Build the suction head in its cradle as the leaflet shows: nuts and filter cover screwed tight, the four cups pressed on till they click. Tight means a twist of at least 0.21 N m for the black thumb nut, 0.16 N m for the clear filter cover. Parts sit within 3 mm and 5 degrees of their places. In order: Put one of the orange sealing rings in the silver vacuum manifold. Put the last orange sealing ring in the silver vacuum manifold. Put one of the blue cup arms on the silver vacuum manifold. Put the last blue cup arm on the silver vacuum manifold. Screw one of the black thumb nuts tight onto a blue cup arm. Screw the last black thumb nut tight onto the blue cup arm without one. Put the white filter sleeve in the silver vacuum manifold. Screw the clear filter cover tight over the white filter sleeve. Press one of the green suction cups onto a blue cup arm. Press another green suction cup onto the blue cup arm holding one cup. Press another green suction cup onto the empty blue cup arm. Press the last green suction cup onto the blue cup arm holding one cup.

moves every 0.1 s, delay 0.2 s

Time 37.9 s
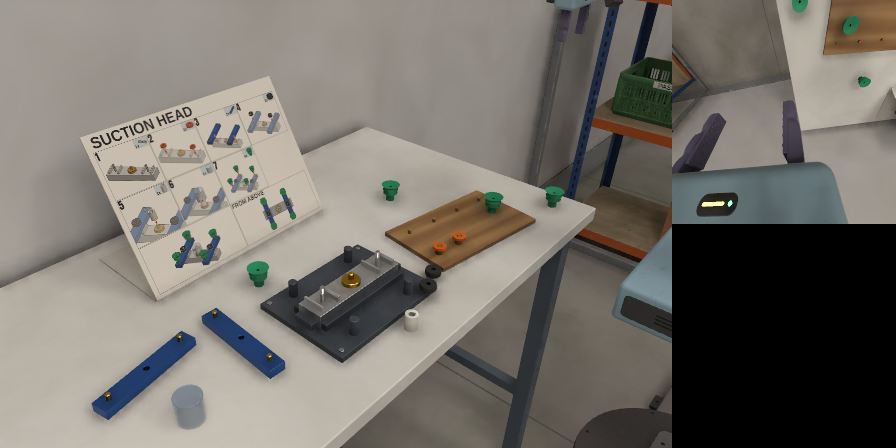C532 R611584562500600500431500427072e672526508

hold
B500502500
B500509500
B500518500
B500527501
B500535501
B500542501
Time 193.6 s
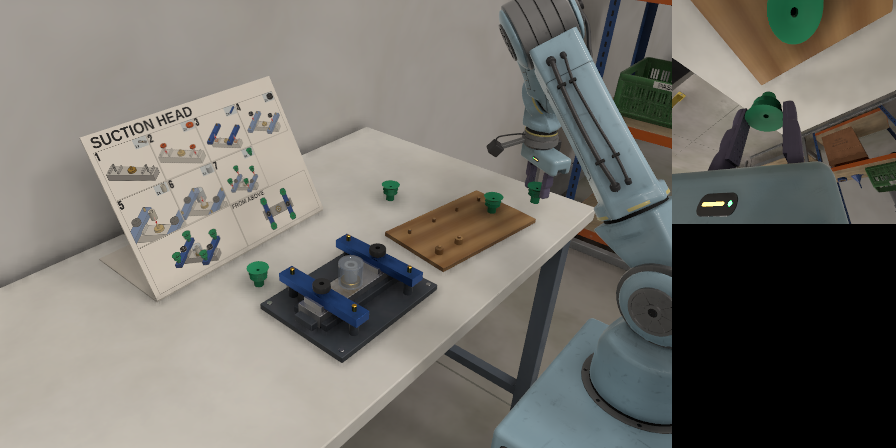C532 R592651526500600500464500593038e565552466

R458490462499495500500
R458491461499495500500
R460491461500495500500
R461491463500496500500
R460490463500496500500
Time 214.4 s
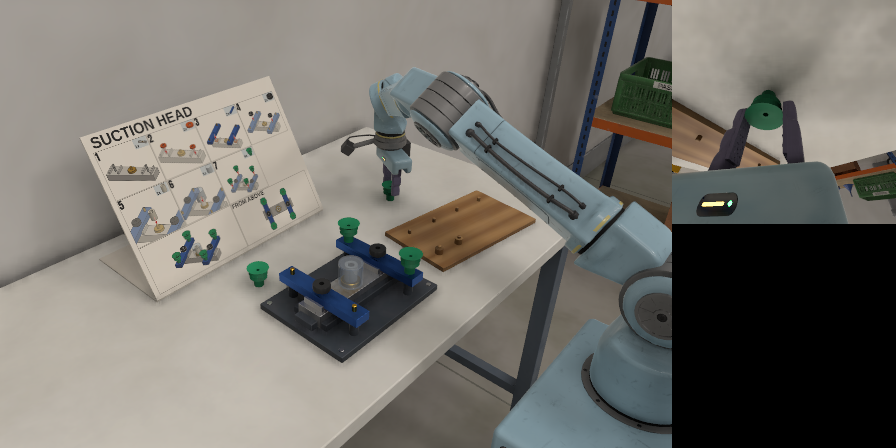C532 R526661553500600500472500596038e540587475

R492459483
R485457472
R479463465500499500500
R474471458500496500500
R473478454500493500500e490478460
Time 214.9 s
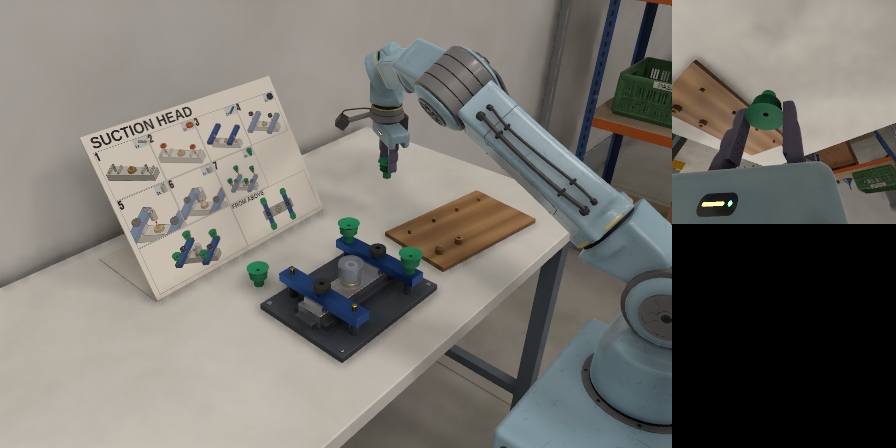C532 R519640541500600500471500596038e539573463

R473485453499492500500e490482460
R472490451499492500500
R473495450500492500500
R473498448500493499500
R473500448500494499500
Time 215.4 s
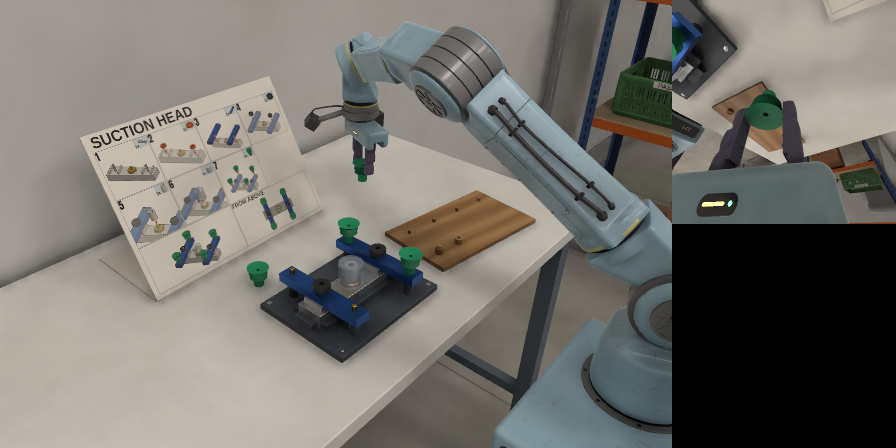C532 R504633515499600500458500591038e534562442

R473501450500494500500
R472499449500494500500
R471497449499494500500
R471497448499494500500
R473500449500494500500
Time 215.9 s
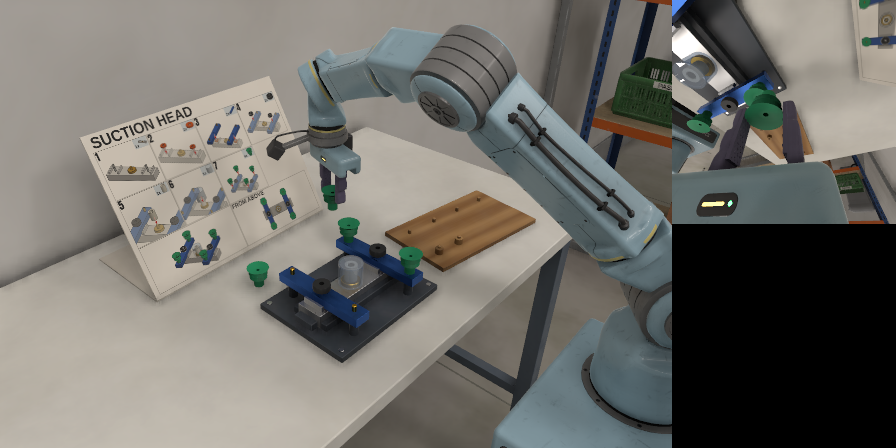C532 R489632487500600500447500585038e532558422

R475507451500495500500
R477515456500495500500
R484520473e490511483
R492520490e490512492
R497513498
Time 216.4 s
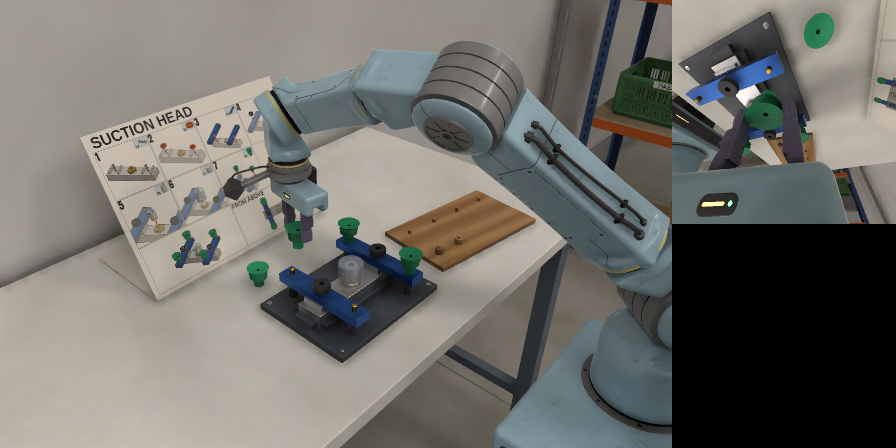C532 R476637464500600501440500580038e529560408

hold
hold
hold
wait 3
R499505501
R497510502
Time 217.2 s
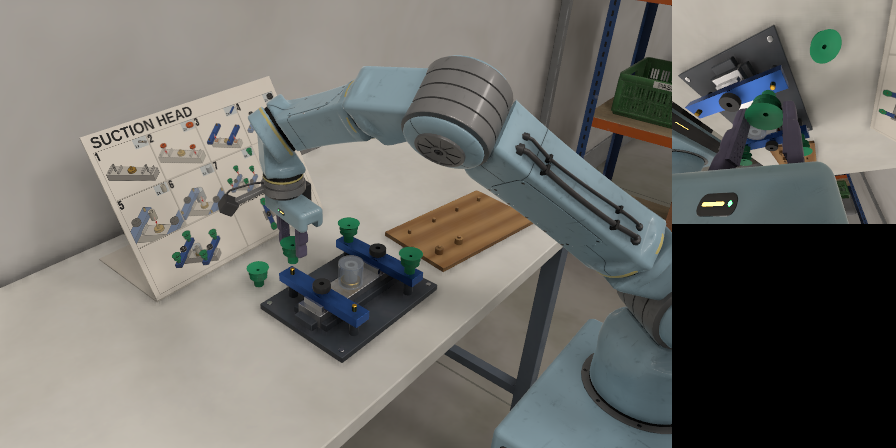C532 R475641463500600500440500580038e528562407

R497510502
R499506501499501500500
R501503501500508500500
R502503501500516500500
R503504501500519500500
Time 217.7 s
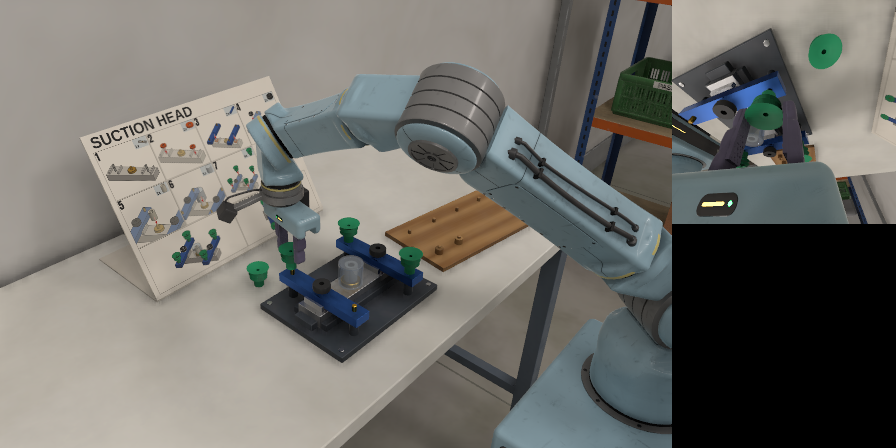C532 R474644464500600500442500581038e526564408

R503504503500518500500
R501504502500510500500
hold
hold
R499496501
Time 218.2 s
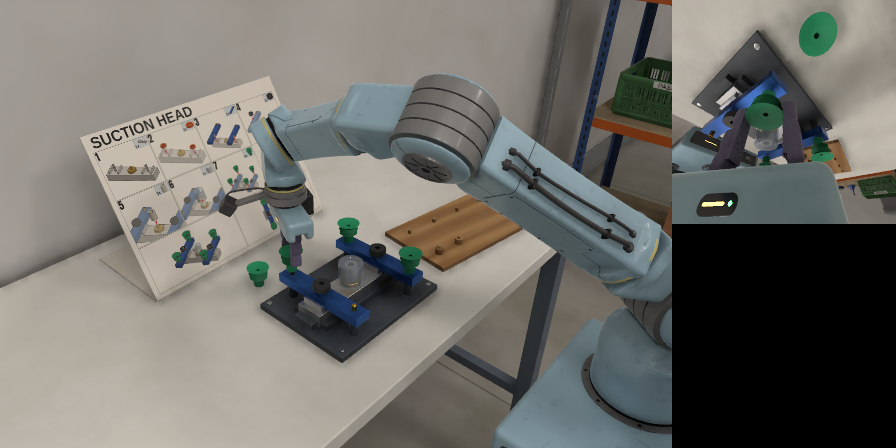C532 R476645465500600499465501594038e524566406

R499490502
R500491502
R500496500500500500500
hold
R500500500
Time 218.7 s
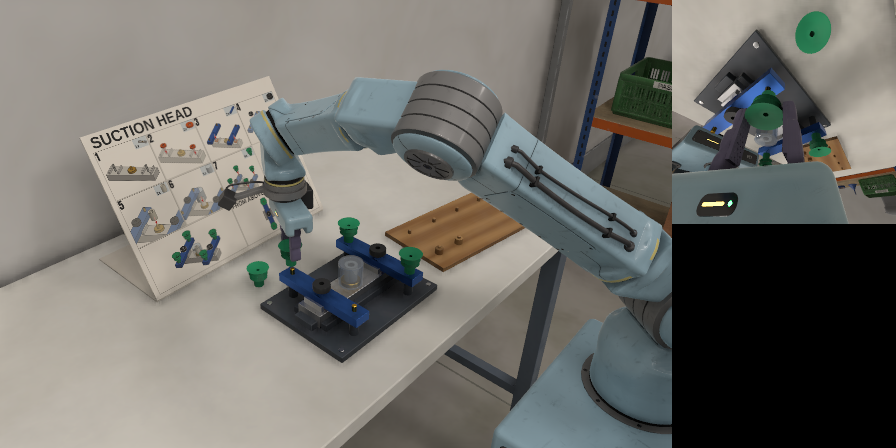C532 R476643465500600500465500594038e525565407

hold
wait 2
R500502499
R501504497
R501505498
R500504499500499500500
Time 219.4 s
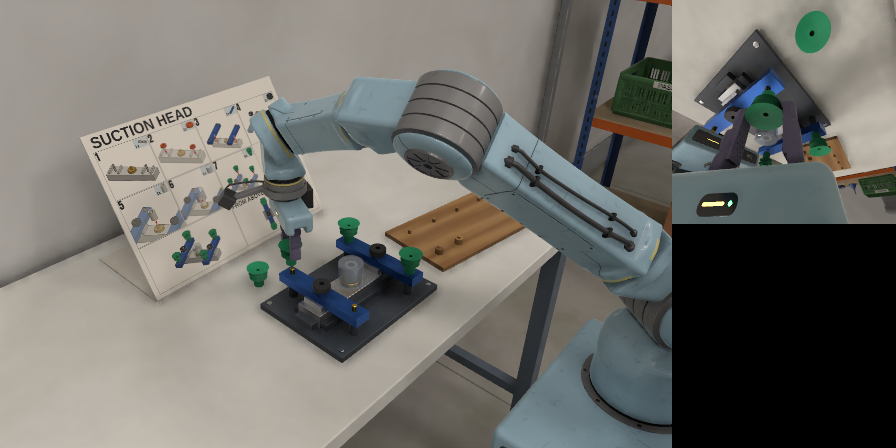C532 R475643465500600500465500594038e525565406

R499505500500492500500
R498505499500485500500
R498504499500482500500
R498504499500482500500
R499503499500489501500
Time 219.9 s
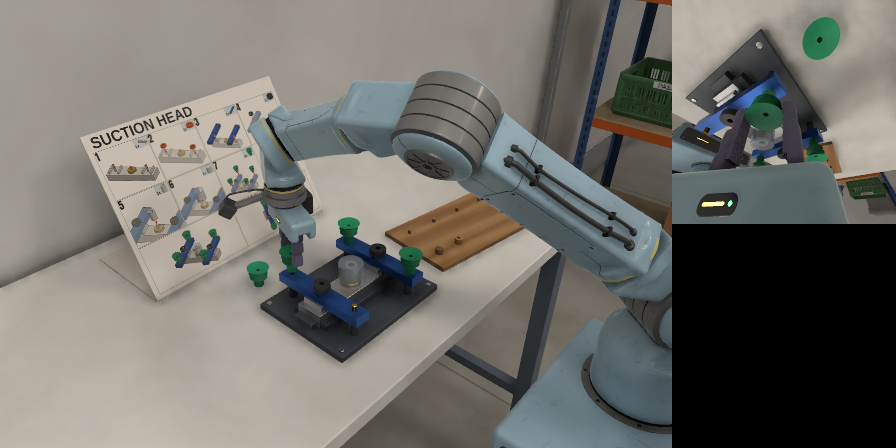C532 R475646464500600500452500587038e525565408

hold
R500500500500499500500
hold
hold
R499502500500496500500
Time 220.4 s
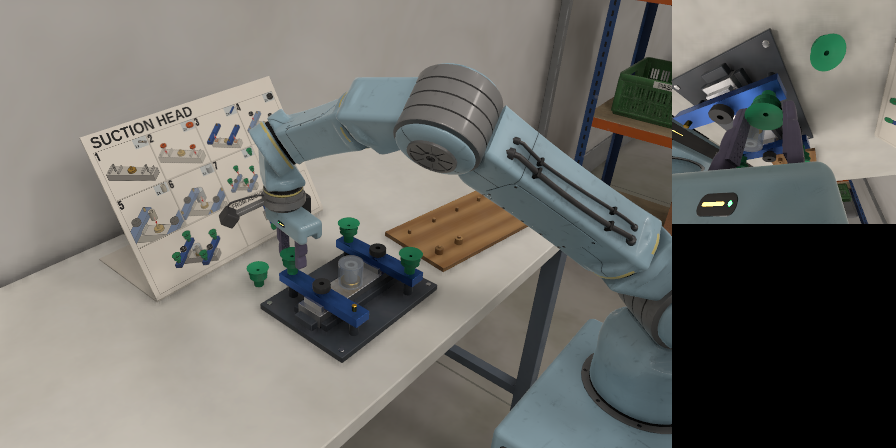C532 R475647464500600500440500580038e526564409

R498504499500493500500
R499505500500495500500
R499505500
R499506501
hold
